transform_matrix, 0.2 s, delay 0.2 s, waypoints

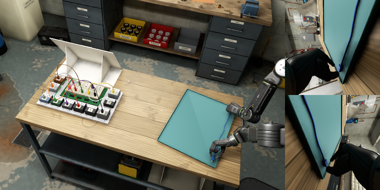R 495 -176 32, 0 -71 -71, 100 0 0, 9, tips 13 24 104, 13 54 105, 5 37 62, -8 34 55, -18 33 50. L 494 181 32, 0 71 -71, -100 1 0, 9, tips 13 -24 104, 13 -54 105, 5 -37 63, -8 -34 56, -18 -33 50. Base. Camera 561 960 1214, 29 -61 -74, -88 -48 5
right matrix: -0.001 1.000 -0.001 0.495 0.708 0.000 -0.706 -0.176 -0.706 -0.001 -0.708 0.032; gripper: 0.009; thumb: 0.013 0.024 0.104; index: 0.013 0.054 0.105; middle: 0.005 0.037 0.062; ring: -0.008 0.034 0.055; little: -0.018 0.033 0.050
left matrix: -0.003 -1.000 0.005 0.494 -0.707 0.005 0.707 0.181 -0.707 -0.002 -0.707 0.032; gripper: 0.009; thumb: 0.013 -0.024 0.104; index: 0.013 -0.054 0.105; middle: 0.005 -0.037 0.063; ring: -0.008 -0.034 0.056; little: -0.018 -0.033 0.050
base: 0.000 0.000 0.000

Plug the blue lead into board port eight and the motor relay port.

right matrix: -0.002 1.000 -0.001 0.496 0.709 0.000 -0.705 -0.177 -0.705 -0.002 -0.709 0.019; thumb: 0.013 0.024 0.105; index: 0.013 0.055 0.106; middle: 0.006 0.037 0.062; ring: -0.009 0.034 0.055
left matrix: -0.003 -1.000 0.008 0.495 -0.710 0.008 0.704 0.181 -0.704 -0.003 -0.710 0.019; gripper: 0.010; thumb: 0.012 -0.024 0.104; index: 0.012 -0.055 0.105; middle: 0.005 -0.036 0.062
